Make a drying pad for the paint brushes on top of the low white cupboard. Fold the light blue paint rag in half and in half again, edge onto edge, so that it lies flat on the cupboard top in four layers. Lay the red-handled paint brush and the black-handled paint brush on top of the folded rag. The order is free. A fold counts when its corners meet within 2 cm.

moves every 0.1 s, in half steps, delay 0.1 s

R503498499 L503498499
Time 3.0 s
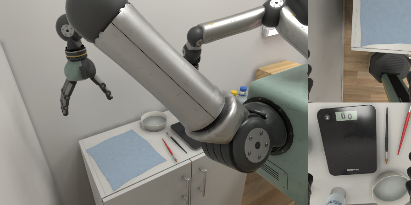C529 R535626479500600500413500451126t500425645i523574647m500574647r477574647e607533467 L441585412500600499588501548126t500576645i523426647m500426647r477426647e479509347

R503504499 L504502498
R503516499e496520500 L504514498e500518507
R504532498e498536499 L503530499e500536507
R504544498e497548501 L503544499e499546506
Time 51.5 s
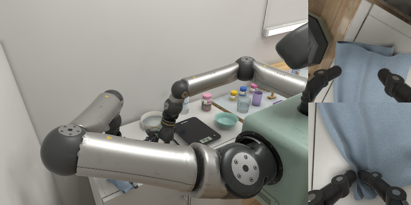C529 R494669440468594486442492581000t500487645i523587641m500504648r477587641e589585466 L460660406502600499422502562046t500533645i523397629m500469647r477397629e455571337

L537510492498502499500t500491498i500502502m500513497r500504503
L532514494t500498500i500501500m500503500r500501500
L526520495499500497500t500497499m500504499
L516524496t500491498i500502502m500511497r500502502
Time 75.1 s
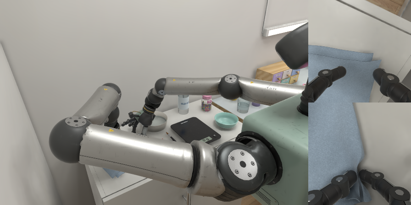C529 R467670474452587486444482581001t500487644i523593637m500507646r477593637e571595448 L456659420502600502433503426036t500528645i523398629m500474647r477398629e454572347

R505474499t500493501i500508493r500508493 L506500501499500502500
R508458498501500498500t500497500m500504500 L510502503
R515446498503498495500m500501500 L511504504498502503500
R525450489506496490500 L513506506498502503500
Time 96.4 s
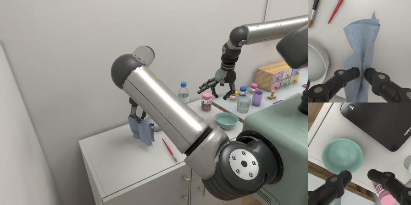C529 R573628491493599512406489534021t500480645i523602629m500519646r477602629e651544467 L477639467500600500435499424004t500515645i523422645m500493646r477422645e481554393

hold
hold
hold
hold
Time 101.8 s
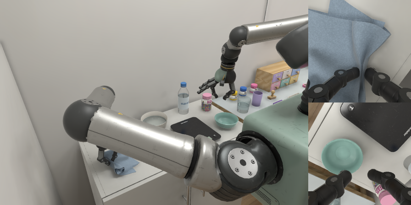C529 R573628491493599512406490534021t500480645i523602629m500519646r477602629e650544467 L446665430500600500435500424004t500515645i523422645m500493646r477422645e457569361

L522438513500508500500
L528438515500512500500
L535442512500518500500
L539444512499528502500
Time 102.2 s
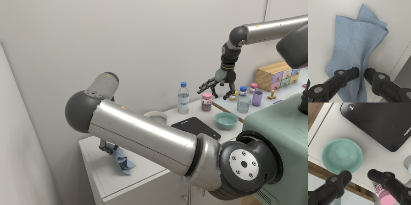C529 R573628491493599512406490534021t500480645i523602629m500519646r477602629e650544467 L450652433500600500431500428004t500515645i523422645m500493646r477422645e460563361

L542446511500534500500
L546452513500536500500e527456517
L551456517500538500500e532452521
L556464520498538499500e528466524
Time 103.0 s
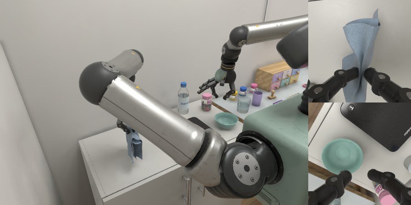C529 R573628491493599512406490534021t500480645i523602629m500519646r477602629e650544467 L471635441500600500404500472004t500515645i523422645m500493647r477422645e469549368

L554498523501536498500
L545498518501538498500
L534500513500538500500
L519498507502544501500
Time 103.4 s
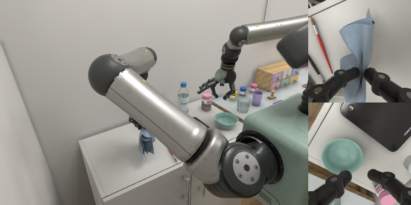C529 R573628491493599512406489534021t500480645i523602629m500519646r477602629e650544467 L482635446500600500400500500004t500515645i523422645m500493647r477422645e473547373

L506498501502552501500
L499498497500564500500
L499498497500572500500
L501498498502578501500
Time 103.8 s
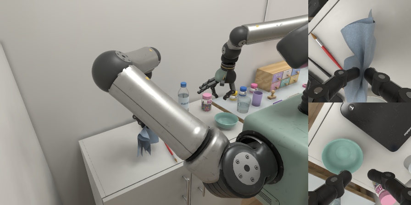C529 R573628491493599512406489534021t500480645i523602629m500519646r477602629e651544467 L484635447500600500408500539004t500515645i523422645m500493646r477422645e475546375

L504498498502582501500
L502498497500586500500
L501498498500586500500
L501500498502584501500e499508506
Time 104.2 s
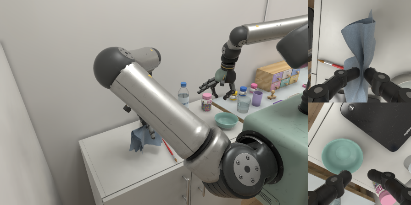C529 R573628491493599512406489534021t500480645i523602629m500519646r477602629e651544467 L484635447500600500447500585004t500515645i523422645m500494646r477422645e476543374

L501498498502584501500
L499498497500586500500
L501498498500586500500e502500508
L501498498502586501500e496508507
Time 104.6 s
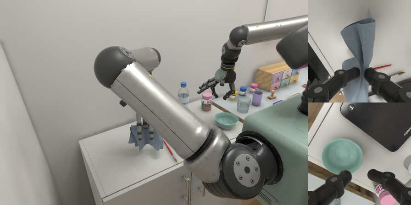C529 R573628491493599512406489534021t500480645i523602629m500519646r477602629e651544467 L484635447500600500508500600004t500515645i523422645m500494646r477422645e477543374

L501498498502584501500
L501500498502580501500e501502505
L502498497499568502500e498508508
L502498497500554500500
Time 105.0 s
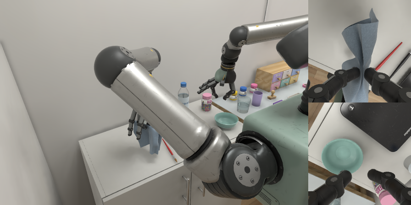C529 R573628491493599512406489534021t500480645i523602629m500519646r477602629e650544467 L484635447500600500566500575004t500515645i523422645m500494646r477422645e476543374

L501498498500542500500
L501498498500524500500
hold
hold
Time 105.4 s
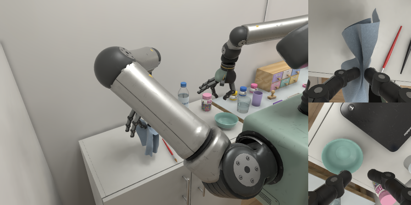C529 R573628491493599512406489534021t500480645i523602629m500519646r477602629e651544467 L484635447500600500586500551004t500515645i523422645m500494646r477422645e476544374

hold
hold
L501498498
hold
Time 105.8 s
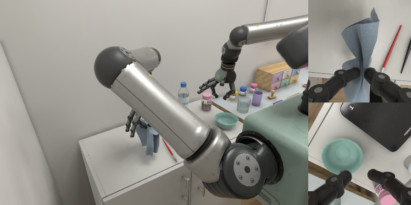C529 R573628491493599512406489534021t500480645i523602629m500519646r477602629e651544467 L484635447500600500586500551004t500515645i523422645m500494646r477422645e476544374

hold
hold
hold
hold
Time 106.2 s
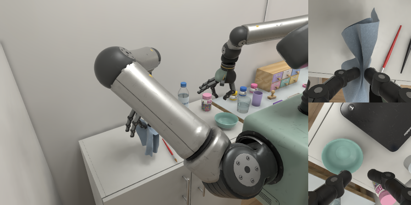C529 R573628491493599512406489534021t500480645i523602629m500519646r477602629e650544467 L484635447500600500586500551004t500515645i523422645m500494646r477422645e476544374

L496512495
L489528491
L484542488e474534501
L479548485e468542499
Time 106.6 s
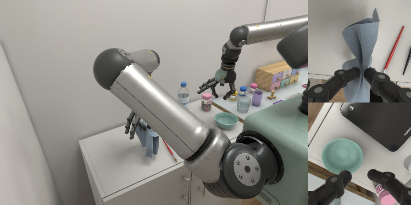C529 R573628491493599512406489534021t500480645i523602629m500519646r477602629e651544467 L483638446500600499586500551004t500515645i523422645m500494646r477422645e475545374

L472548481
L467542478502500501500
L462532475e471536482
L456526471e471536478
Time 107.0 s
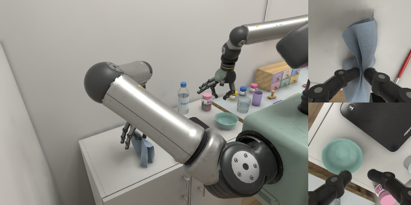C529 R573628491493599512406490534021t500480645i523602629m500519646r477602629e651544467 L477649443500600500586500551003t500515645i523422645m500494646r477422645e469553372

L453524469e477528477
L453520469
L455522470
L455524470
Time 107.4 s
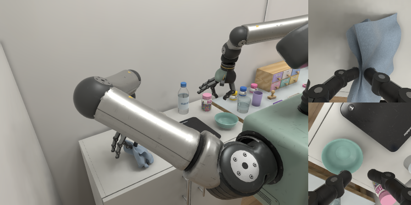C529 R573628491493599512406489534021t500480645i523602629m500519646r477602629e651544467 L467654437500600500586500551003t500515645i523422645m500494646r477422645e463559366

L456526471e481532481
L456528471e481536481
L458530472
L460530474
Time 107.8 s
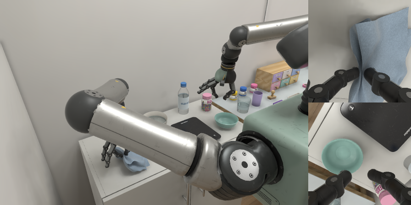C529 R573628491493599512406489534021t500480645i523602629m500519646r477602629e651544467 L457661431500600500586500551003t500515645i523422645m500494646r477422645e459565360

L465530477
L470528480
L479522485e490528494
L486514489e490528497
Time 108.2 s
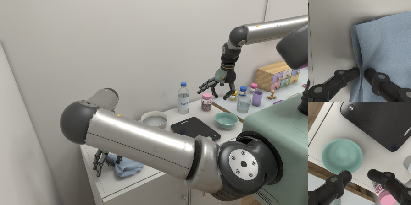C529 R573628491493599512406489534021t500480645i523602629m500519646r477602629e651544467 L449667426501600500586500551003t500515645i523422645m500494646r477422645e457569357

L492508493e496514502
hold
hold
hold
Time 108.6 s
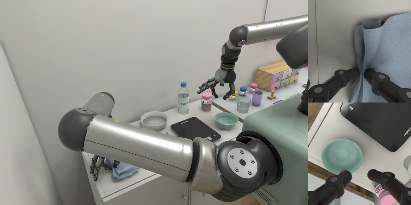C529 R573628491493599512406490534021t500480645i523602629m500519646r477602629e650544467 L446670425501600500586500551003t500515645i523422645m500494646r477422645e455572356

L501500498t500492497m500513494
L499502497t500497498i500494497m500505496r500494497
L498502496t500507500i500483490m500490500r500483491
L498500496t500514500i500482489m500480500r500482489
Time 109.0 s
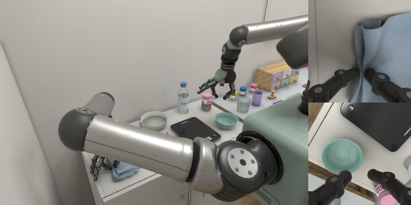C529 R573628491493599512406490534021t500480645i523602629m500519646r477602629e650544467 L446670425500600500586500551004t500515645i523421645m500493646r477421645e455572356

L496498495t500515501m500479501r500485490
L496498495t500511500i500488491
L498498496t500505500m500494500r500494495
L498494496
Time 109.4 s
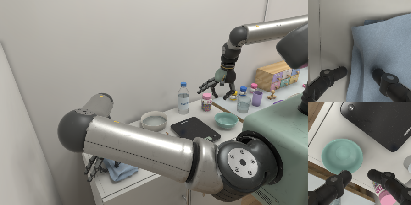C529 R573628491493599512406490534021t500480645i523602629m500519646r477602629e650544467 L445671424500600500586500551037t500528645i523403634m500474647r477404635e455573355

L496476495
L494456494r500496496
L496434495
L499422495
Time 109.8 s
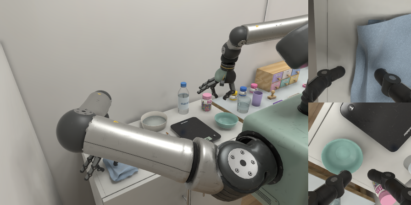C529 R573628491493599512406490534021t500480645i523602629m500519646r477602629e651544467 L444666423500600500586500551040t500529645i523397629m500472647r477402633e455571353

L508424498r500498498
L519436504
L522452506r500498498
L519466504e512472512
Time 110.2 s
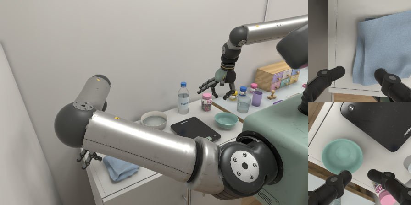C529 R573628491493599512406490534021t500480645i523602629m500519646r477602629e650544467 L445651423500600500586499551040t500529645i523397629m500472647r477403634e457565352

L511482502e511476509
L505492499e505490508
hold
hold
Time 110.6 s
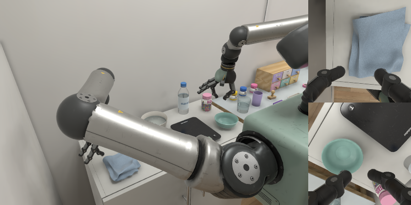C529 R573628491493599512406490534021t500480645i523602629m500519646r477602629e650544467 L447646424500600500586500551040t500529645i523397629m500472647r477405635e458561352

L503504518
L505506538r500495496
L507510558
L507512570r500496497
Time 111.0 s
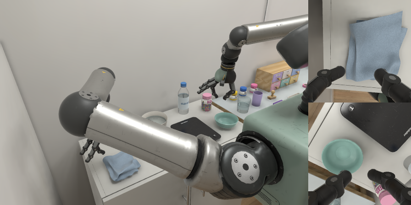C529 R573628491493599512406490534021t500480645i523602629m500519646r477602629e650544467 L447647428500600500586500551040t500529645i523397629m500472647r477404635e459561356

L507514574r500496496
L508514572r500497497
L506518571r500497497
L503522569
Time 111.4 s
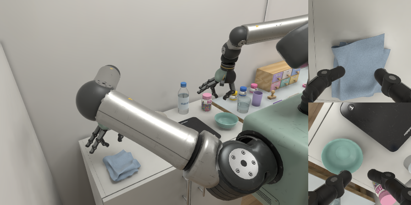C529 R573628491493599512406490534021t500480645i523602629m500519646r477602629e650544467 L448651443500600499586500551040t500529645i523397629m500472647r477400631e464562373

L500526566
L500528566
L499528560
L499524548
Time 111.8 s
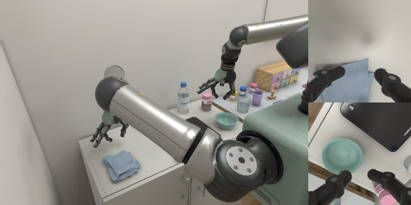C529 R573628491493599512406489534021t500480645i523602629m500519646r477602629e651544467 L448657459501600499586500551040t500529645i523397629m500472647r477398629e471568389

L499520537
L500514528
hold
L502500501
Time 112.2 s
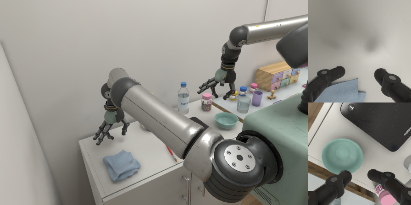C529 R573628491493599512406489534021t500480645i523602629m500519646r477602629e651544467 L448661468500600500586500551040t500529645i523397629m500472647r477398629e477573400

L502498497
hold
hold
hold
L503494490500492500500
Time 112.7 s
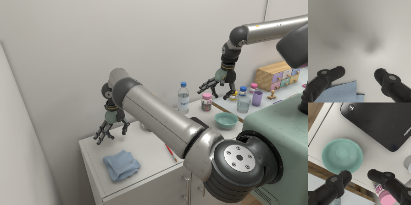C529 R573628491493599512406489534021t500480645i523602629m500519646r477602629e651544467 L448661469500600500586500551040t500529645i523397629m500472647r477398629e478574400

L509490482500480500500
L513486475500472500500
L514482469500466500500
L514480469500464500500
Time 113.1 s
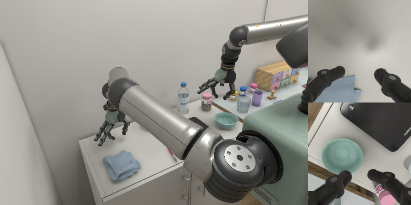C529 R573628491493599512406489534021t500480645i523602629m500519646r477602629e651544467 L449660466500600500579500562040t500529645i523397629m500472647r477398629e475572396

L516482470500462500500
L516484470500462500500
L517486468498464499500e488488474
L517490468498464499500e493482477
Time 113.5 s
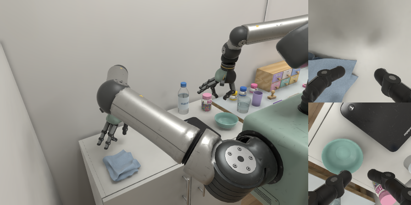C529 R573628491493599512406489534021t500480645i523602629m500519646r477602629e651544467 L452656459499600500558500581040t500529645i523397629m500472647r477398629e469570388

L518490471501464498500
L517494468501464498500
L517496468500464500500e488496477
L516500470498464499500e494490480
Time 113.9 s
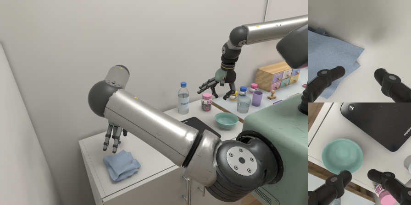C529 R573628491493599512406489534021t500480645i523602629m500519646r477602629e651544467 L456655453500600500534500594040t500529645i523397629m500472647r477398629e466567381

L519502469498464499500e492494479
L519502469500464500500
L519504469500464500500
L516504470500462500500e492500479
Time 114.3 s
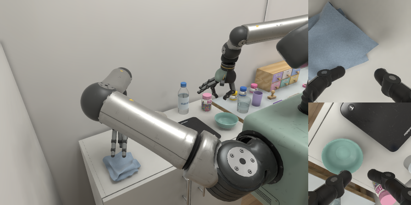C529 R573628491493599512406489534021t500480645i523602629m500519646r477602629e651544467 L459655446500600500507500600040t500529645i523397629m500472647r477398629e463566375

L517504468500462500500e496490479
L519502469500464500500
L519502469499466497500
L517502473499468497500
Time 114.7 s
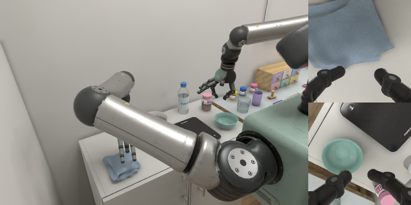C529 R573628491493599512406489534021t500480645i523602629m500519646r477602629e651544467 L462657440499600500479500598040t500529645i523397629m500472647r477398629e461565368

L512504477500472500500
L510502483500478500500
L509500485500484500500
L506498490500492500500
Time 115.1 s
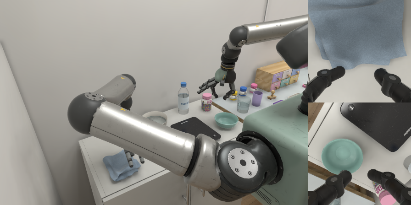C529 R573628491493599512406489534021t500480645i523602629m500519646r477602629e651544467 L465658435500600500459500591040t500529645i523397629m500472647r477398629e459567364

L502498497
hold
hold
L505510499
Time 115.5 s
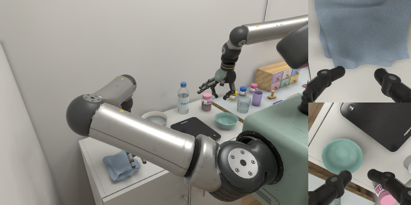C529 R573628491493599512406489534021t500480645i523602629m500519646r477602629e650544467 L466658434500600500455500589040t500529645i523397629m500472647r477398629e458568363

L509522496
L511530497
L513534498
L513532498500500500500
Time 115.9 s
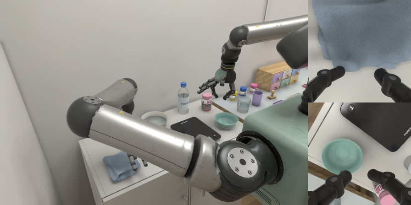C529 R573628491493599512406489534021t500480645i523602629m500519646r477602629e650544467 L467662434500600500455500589040t500529645i523397629m500472647r477398629e458570364

L511528497
L508522498
L504516498
L501512498
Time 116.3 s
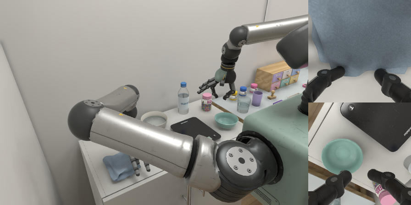C529 R573628491493599512406489534021t500480645i523602629m500519646r477602629e650544467 L469669434500600500455500589040t500529645i523397629m500472647r477398629e457573365

L501508498
L501504498
hold
hold
